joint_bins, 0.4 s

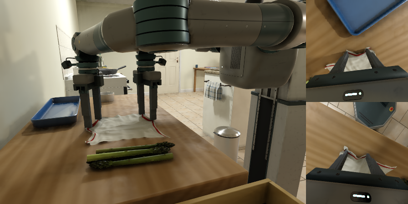R joints 95 7 -100 105 -88 80 -110, 494 71 20, 0 -1 -100, -46 89 -1, 73. L joints 88 23 -92 81 89 -87 -135, 689 109 19, 0 0 -100, -22 -97 0, 71. Torso joints 674. Base. Camera 539 742 235, -10 -96 -24, -99 11 -2

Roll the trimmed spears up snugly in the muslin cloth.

123 127 124 126 123 125 128 146 123 127 127 126 124 132 127 141 128 128 128 128
